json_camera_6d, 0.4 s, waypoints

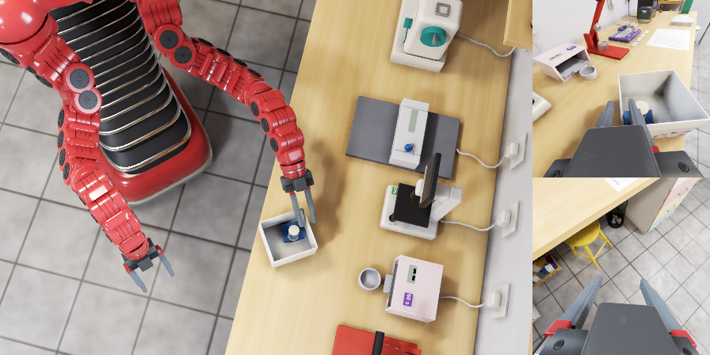R -290 272 1566, 23 67 70, -86 49 -18, 70. L 112 118 1622, 25 93 26, -95 29 -12, 26. Camera 1657, 2 -32 -95
{"right": {"position": [-0.290, 0.272, 1.566], "rotation": [0.463, 0.560, -0.687, -0.855, 0.487, -0.180], "gripper": 0.070}, "left": {"position": [0.112, 0.118, 1.622], "rotation": [0.192, 0.217, -0.957, -0.949, 0.289, -0.125], "gripper": 0.026}}

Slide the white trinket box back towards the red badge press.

{"right": {"position": [-0.290, 0.272, 1.566], "rotation": [0.463, 0.561, -0.687, -0.855, 0.486, -0.180], "gripper": 0.070}, "left": {"position": [0.112, 0.118, 1.622], "rotation": [0.197, 0.217, -0.956, -0.946, 0.297, -0.128], "gripper": 0.014}}
